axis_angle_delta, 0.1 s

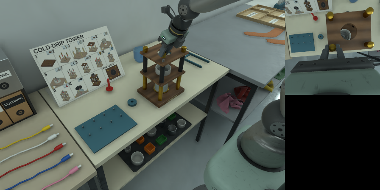R 515 22 292, 42 0 -91, 1 -100 0, 24. Base. Camera 30 561 690, 57 -49 -66, -65 -76 1

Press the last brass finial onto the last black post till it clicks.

position: 0.0 0.1 -0.1; rotation: -0.29 0.47 -0.83 0.1; gripper: 1.3
